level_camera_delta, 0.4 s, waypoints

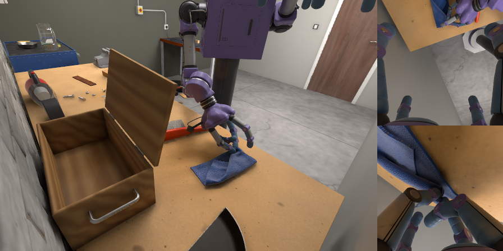R 194 447 553, 54 74 -40, 60 -1 80, 2, tips 0 -13 180, -23 0 138, 0 10 177, -68 0 179. L 289 -22 528, 0 100 0, -92 0 39, 195, tips 0 110 179, 110 0 179, 0 -110 179, -110 0 179. Camera 478, 3 54 84, 100 -5 0

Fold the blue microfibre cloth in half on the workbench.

R499499500500500500513t500493499i500500500m500507501r493500500 L500500500
